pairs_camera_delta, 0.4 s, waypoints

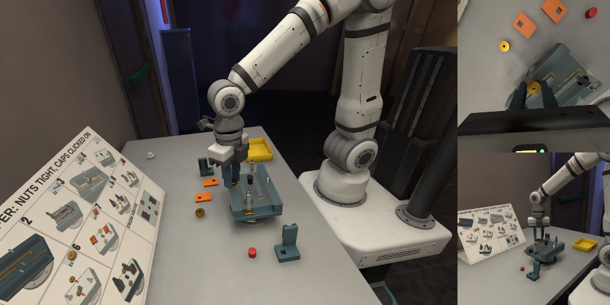R 9 74 580, 7 86 51, 59 -45 67, 26. Base. Camera 474, -6 -86 -51

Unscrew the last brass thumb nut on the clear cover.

position x=+0 y=+0 z=+0 rotation rx=-2.7 ry=-31.4 rz=-18.7 grip=+13 | base forward=+0 left=+0 turn_left=+0.0
